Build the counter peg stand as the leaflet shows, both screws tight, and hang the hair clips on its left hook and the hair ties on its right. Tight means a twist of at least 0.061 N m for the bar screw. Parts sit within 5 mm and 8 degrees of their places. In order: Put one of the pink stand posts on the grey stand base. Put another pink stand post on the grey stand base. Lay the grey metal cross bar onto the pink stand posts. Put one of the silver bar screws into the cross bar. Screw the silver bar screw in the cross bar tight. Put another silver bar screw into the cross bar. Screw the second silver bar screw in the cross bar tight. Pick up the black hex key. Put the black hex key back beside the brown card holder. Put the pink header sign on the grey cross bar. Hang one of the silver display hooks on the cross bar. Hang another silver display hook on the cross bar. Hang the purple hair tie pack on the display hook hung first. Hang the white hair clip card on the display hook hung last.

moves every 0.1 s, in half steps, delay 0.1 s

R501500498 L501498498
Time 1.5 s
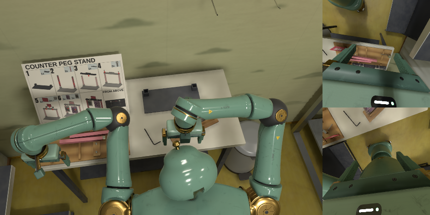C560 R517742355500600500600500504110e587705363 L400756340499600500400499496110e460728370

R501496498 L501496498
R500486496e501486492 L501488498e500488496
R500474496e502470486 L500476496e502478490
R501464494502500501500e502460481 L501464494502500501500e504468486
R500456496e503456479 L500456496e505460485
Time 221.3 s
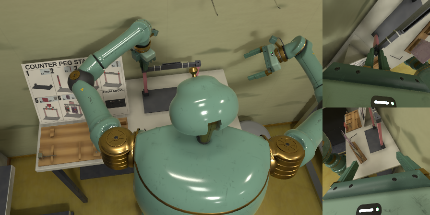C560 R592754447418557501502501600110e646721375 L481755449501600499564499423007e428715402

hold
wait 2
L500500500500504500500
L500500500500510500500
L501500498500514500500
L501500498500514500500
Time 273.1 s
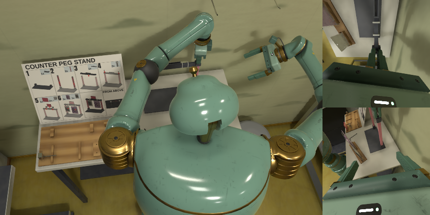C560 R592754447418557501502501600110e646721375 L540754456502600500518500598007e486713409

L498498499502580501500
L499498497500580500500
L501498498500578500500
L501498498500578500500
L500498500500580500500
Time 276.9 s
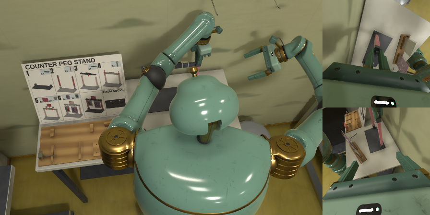C560 R592754447418557501502501600110e646721375 L541754458500600499528499404014e492718407

hold
hold
L501498498501486498500
L501498498501462498500
L499500497500444500500
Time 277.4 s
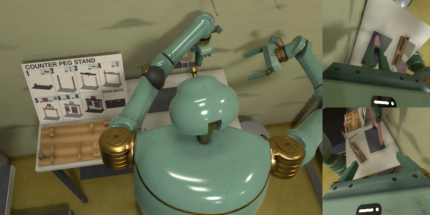C560 R592754447418557501502501600110e646721375 L541754458501600500536499407014e491719407

L499498497500438500500
L501498498500438500500
L501498498500440500500
L501498498500440500500
L498498499500438500500
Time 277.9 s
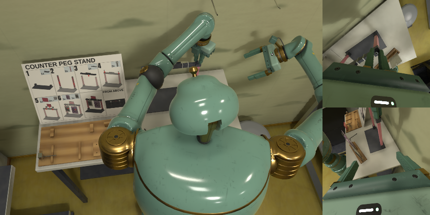C560 R592754447418557501502501600110e646721375 L540754457501600500581499441014e490718407

L498500499500438500500
L501500498500438500500
L501498498500440500500
L501498498500440500500
L501498498500438500500
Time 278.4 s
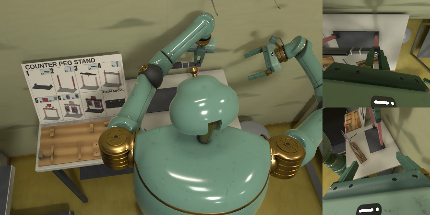C560 R592754447418557501502501600110e646721375 L540754457501600500600499495014e490717408

L500498500500438500500
L498498499500438500500
L498500499500440500500
L499500497500440500500
L501498498498438499500
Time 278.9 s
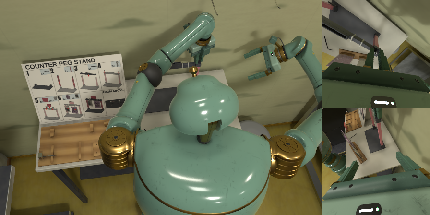C560 R592754447418557501502501600110e646721375 L540754457500600501586499551014e489715408

L501498498500438500500
L498500499500438500500
L498500499500438500500
L500498500500440500500
L501498498500440500500
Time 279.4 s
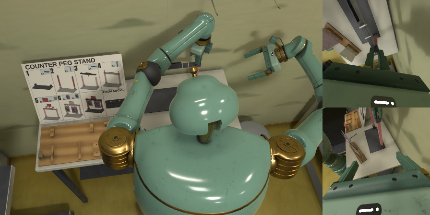C560 R592754447418557501502501600110e646721375 L540755457500600501544500590014e488714409

L499498497500438500500
L499498497500438500500
L501498498500440500500
L500500500500440500500
L500500500500452500500
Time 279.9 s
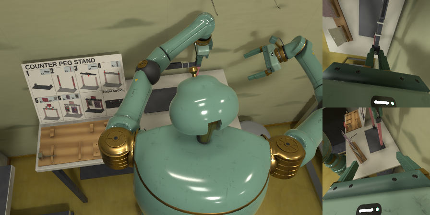C560 R592754447418557501502501600110e646721375 L540754456499600501488499599014e487712409

L499498497500476500500
L499498497
hold
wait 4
L500500500500500500486
hold
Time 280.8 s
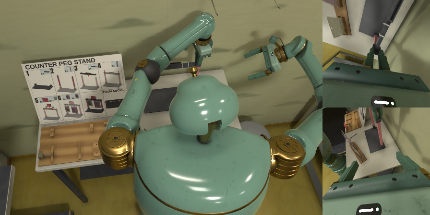C560 R592754447418557501502501600110e646721375 L540754456499600500472499596014e487712409

L501498498
hold
hold
hold
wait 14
L498498499501518498500
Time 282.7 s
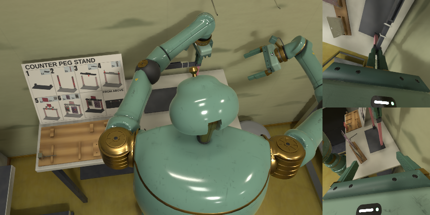C560 R592754447418557501502501600110e646721375 L540755456499600500472499596007e487712409

L498498499501550498500
L499498497500572500500
L501498498500578500500
L501498498500580500500
L501498498500580500500
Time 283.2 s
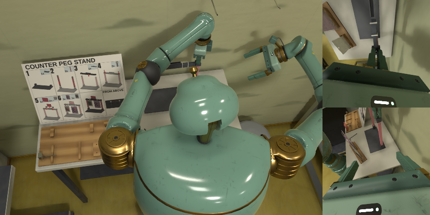C560 R592754447418557501502501600110e646721375 L540755457500600500525500597007e487713409

L500498500502580501500
L500498500502578501500
L498498499500578500500
L498498499500580500500
L501498498500580500500
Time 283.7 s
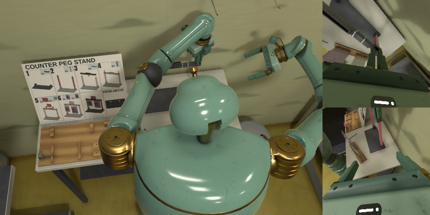C560 R592754447418557501502501600110e646721375 L540755457501600500584500554007e489715408

L501498498502578501500
L500498500502578501500
L500498500500580500500
L500498500500580500500
L501498498500578500500
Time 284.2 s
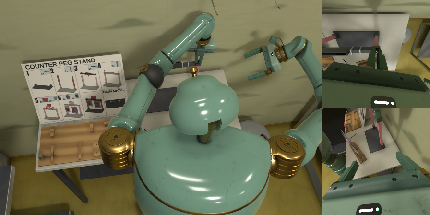C560 R592754447418557501502501600110e646721375 L540755457500600500598500482007e490717408

L501498498501578498500
L500498500501580498500
L500498500500580500500
L501498498500580500500
L501498498500578500500
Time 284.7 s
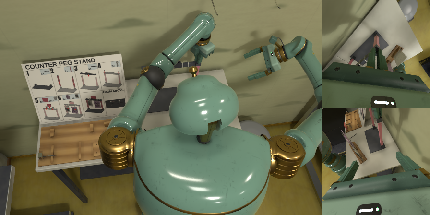C560 R592754447418557501502501600110e646721375 L540755458500600499560499420007e491718407

L501498498502560501500
L501498498502530501500
hold
hold
L501498498500500500514
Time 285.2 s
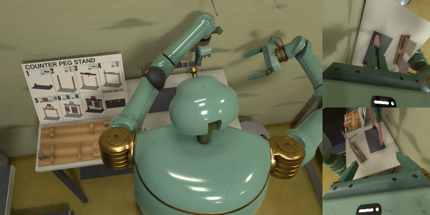C560 R592754447418557501502501600110e646721375 L541755457500600500528500404007e492719407

L501498498500500500507
hold
L498500499
hold
hold
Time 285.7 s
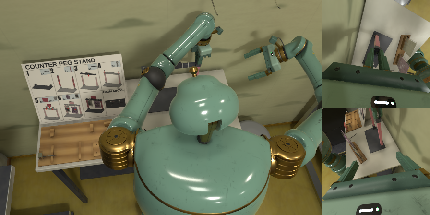C560 R592754447418557501502501600110e646721375 L541755457500600500528500404014e492719407

hold
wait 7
L500498500500486500500
L500498500500462500500
L501498498500444500500
L501500498500438500500
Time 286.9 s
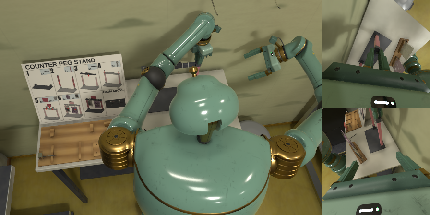C560 R592754447418557501502501600110e646721375 L541755457500600499545500411014e492719407

L500500500500438500500
L498498499500440500500
L501498498500440500500
L501498498500438500500
L501498498500438500500
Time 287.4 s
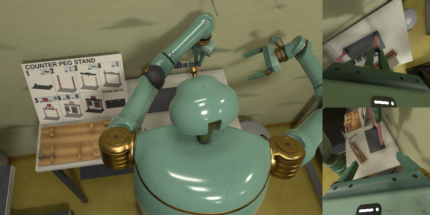C560 R592754447418557501502501600110e646721375 L540755457500600499587499450014e491718407

L498498499500438500500
L498500499500438500500
L501500498500440500500
L501498498500440500500
L498498499500438500500
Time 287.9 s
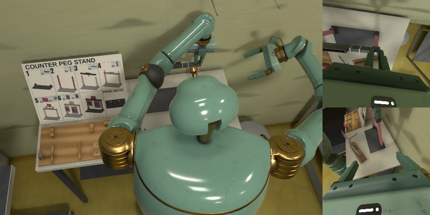C560 R592754447418557501502501600110e646721375 L540755457501600500600499506014e490717408

L498498499500438500500
L499498497500438500500
L501500498500440500500
L501500498500440500500
L498498499500438500500
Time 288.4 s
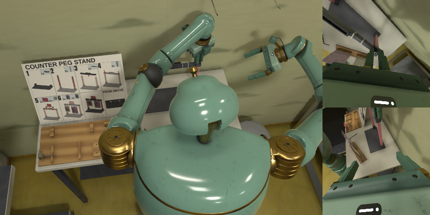C560 R592754447418557501502501600110e646721375 L540755457501600500580499560014e489716408

L498498499500438500500
L501498498500438500500
L501500498500440500500
L498500499500440500500
L498498499498438499500
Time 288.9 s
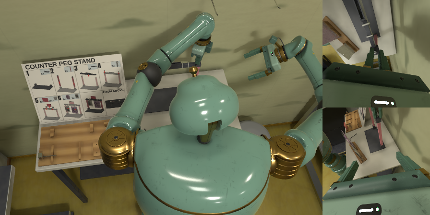C560 R592754447418557501502501600110e646721375 L540755457500600500534499594014e488715409

L500498500498438499500
L501498498500440500500
L501498498500440500500
L500498500500452500500
L500500500500476500500
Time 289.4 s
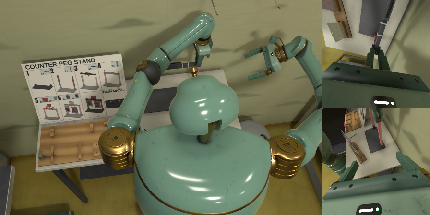C560 R592754447418557501502501600110e646721375 L540755457500600500478500597014e488713409

L501500498
hold
hold
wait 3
L499498497500500500486
hold
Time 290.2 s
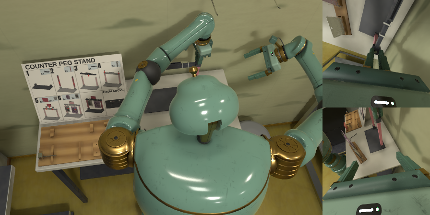C560 R592754447418557501502501600110e646721375 L540755457500600500472500596014e488713409

hold
hold
hold
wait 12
L500498500500518500500
L500498500500550500500
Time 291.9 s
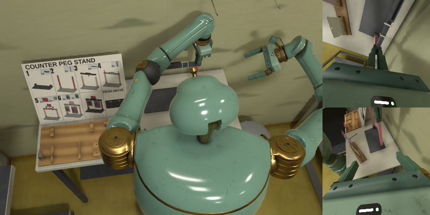C560 R592754447418557501502501600110e646721375 L540755456500600500474500596007e487713409

L501498498500572500500
L499498497500578500500
L499498497500578500500
L500498500502580501500
L500498500502580501500
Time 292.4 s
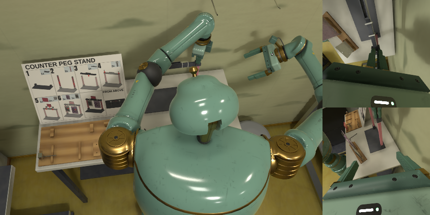C560 R592754447418557501502501600110e646721375 L540755457500600500540500592007e489714408

L499498497500578500500
L501498498500578500500
L500498500500580500500
L501498498500580500500
L501498498501580498500
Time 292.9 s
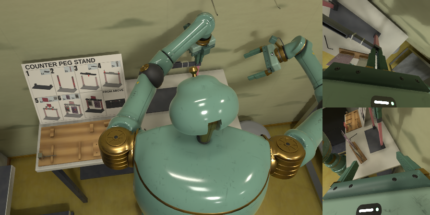C560 R592754447418557501502501600110e646721375 L540755457500600499592500540007e490716408

L500498500501578498500
L500498500500578500500
L501498498502580501500
L501498498502580501500
L501498498500578500500
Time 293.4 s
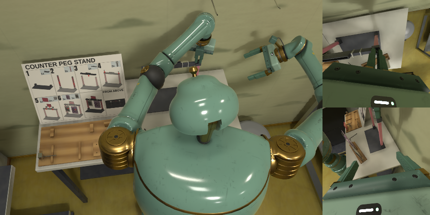C560 R592754447418557501502501600110e646721375 L540755457500600500594500467007e491718407

L501498498500578500500
L501498498501580498500
L501498498501580498500
L500498500500580500500
L502498501500562500500
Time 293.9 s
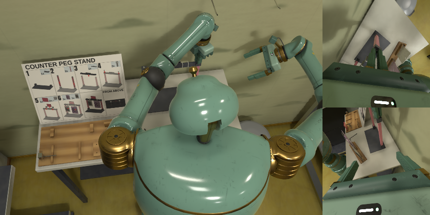C560 R592754447418557501502501600110e646721375 L540755457500600500547500412007e492719407

L503498499500530500500
hold
hold
hold
L501498498500500500515
L501498498500500500507
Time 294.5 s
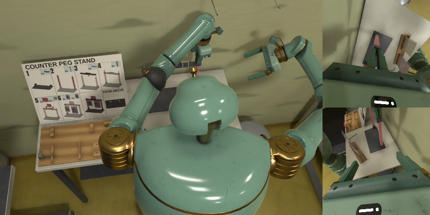C560 R592754447418557501502501600110e646721375 L541755457500600499527500404007e492719406

hold
L498500499
hold
hold
hold
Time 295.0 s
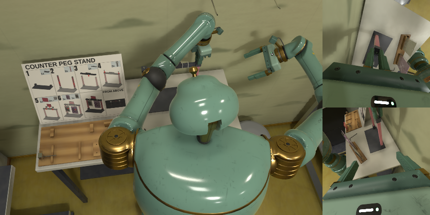C560 R592754447418557501502501600110e646721375 L541755457500600499527499404014e492719406

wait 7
L500498500500486500500
L500498500500462500500
L500500500500444500500
L499500497500438500500
L499498497500438500500
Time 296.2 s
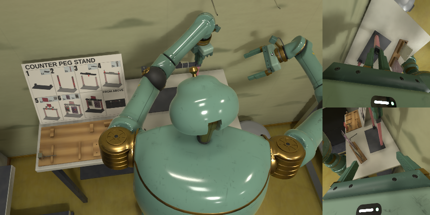C560 R592754447418557501502501600110e646721375 L541755458500600499550499413014e492719407

L499498497500440500500
L501498498500438500500
L500498500500438500500
L500498500500440500500
L501500498500440500500
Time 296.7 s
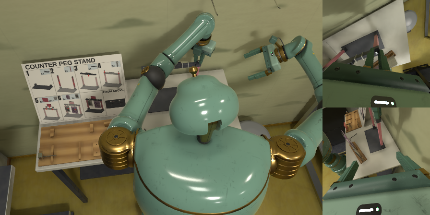C560 R592754447418557501502501600110e646721375 L540755457500600499589499455014e492718407

L501500498500438500500
L501498498500438500500
L498498499500438500500
L498498499500438500500
L499498497500440500500
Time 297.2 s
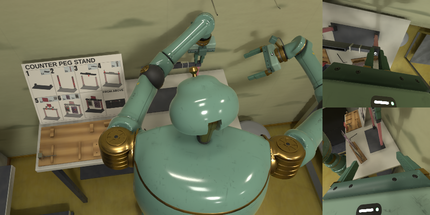C560 R592754447418557501502501600110e646721375 L540755457501600499599500512014e491717407

L499500497500440500500
L500500500500438500500
L500498500500438500500
L501498498500440500500
L501498498500440500500
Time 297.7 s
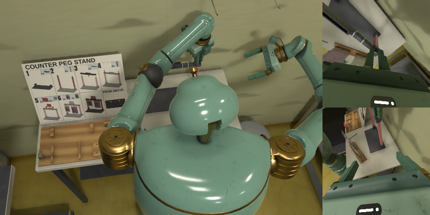C560 R592754447418557501502501600110e646721375 L540755457501600500576499565014e489716408

L500498500500438500500
L498500499500438500500
L498500499500438500500
L498498499500440500500
L501498498500440500500
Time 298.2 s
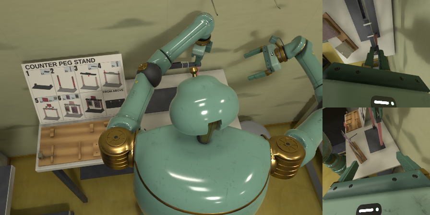C560 R592754447418557501502501600110e646721375 L540755457501600500528499596014e488715408

L501498498500438500500
L501498498500438500500
L498498499500452500500
hold
L501500498
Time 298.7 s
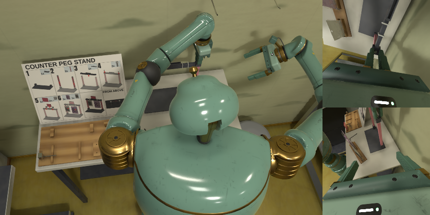C560 R592754447418557501502501600110e646721375 L540755457500600501475499597014e487714409

L501500498500500500500
hold
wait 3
L500500500500500500486
hold
hold
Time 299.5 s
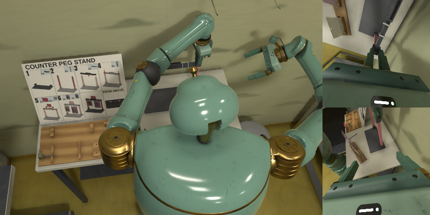C560 R592754447418557501502501600110e646721375 L540755457500600501473499596013e488714409

L499498497
hold
hold
hold
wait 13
L500498500500518500500
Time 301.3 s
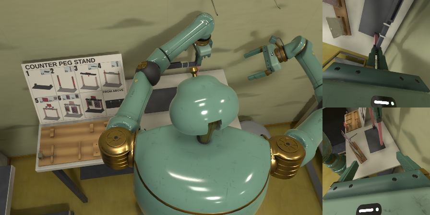C560 R592754447418557501502501600110e646721375 L540755457500600501473499596007e487714409

L500498500500550500500
L501498498500572500500
L499498497500578500500
L499498497500578500500
L500498500500580500500
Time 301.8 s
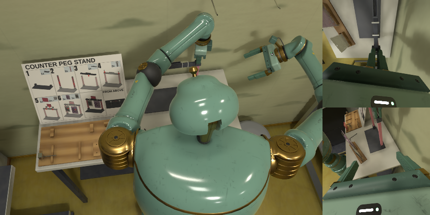C560 R592754447418557501502501600110e646721375 L540755457501600500519500598007e488715409

L500498500500580500500
L501498498500578500500
L501498498500578500500
L501498498500580500500
L501498498501580498500
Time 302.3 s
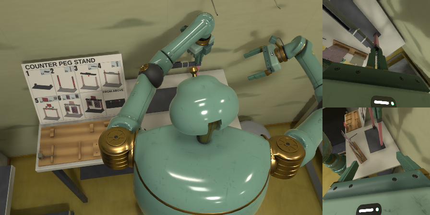C560 R592754447418557501502501600110e646721375 L540755457501600499581500559007e490716408

L500498500503580499500
L500498500502578501500
L501498498500578500500
L501498498500580500500
L501498498500580500500
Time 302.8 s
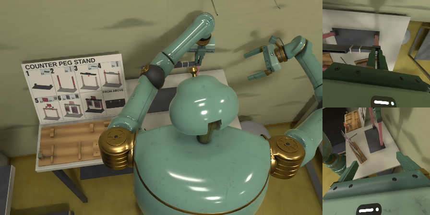C560 R592754447418557501502501600110e646721375 L540755457500600499599500489007e491718407

L501498498500578500500
L501498498500578500500
L500498500501580498500
L500498500501580498500
L501498498500580500500
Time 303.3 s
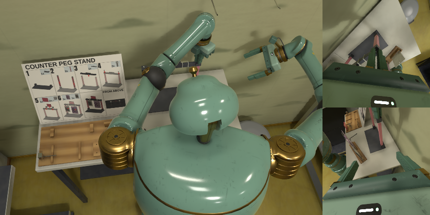C560 R592754447418557501502501600110e646721375 L540755458500600499565499424007e492719407

L503498499500562500500
L503498499500530500500
hold
hold
L501498498501498498514
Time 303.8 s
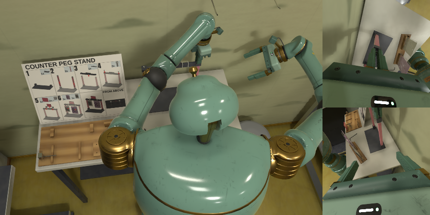C560 R592754447418557501502501600110e646721375 L541755457499600499527499404007e493719406

L501498498501498498507
hold
hold
hold
hold
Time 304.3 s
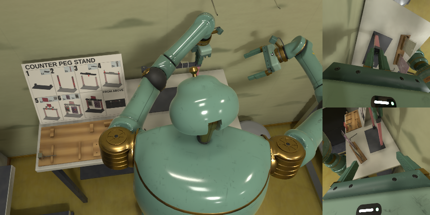C560 R592754447418557501502501600110e646721375 L541755457500600499527499404014e493720406

hold
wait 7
L500500500500500500486
hold
hold
L501498498
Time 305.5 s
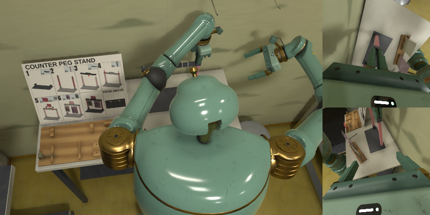C560 R592754447418557501502501600110e646721375 L541755458500600499528499404007e493719406

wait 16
L501498498500500500514
L501498498500500500507
hold
L498500499
hold
